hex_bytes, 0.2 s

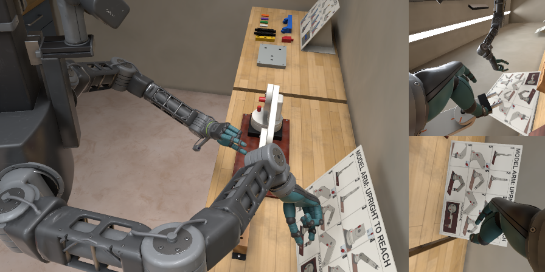R 268 767 575, 18 71 -68, 81 28 51, 15, tips 15 26 124, 15 68 125, 6 43 74, -10 40 66. L 153 820 965, 83 19 -53, 14 84 53, 49, tips 15 -3 124, 15 -90 126, 7 -43 74, -10 -40 66. Base. Camera 978, 2 63 78, 100 -3 0

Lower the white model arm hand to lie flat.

800800800800800800D6D8008008008008008008008008008008008007E683B8E47E281E77C7E8800800800800800800800800800800800800800800800
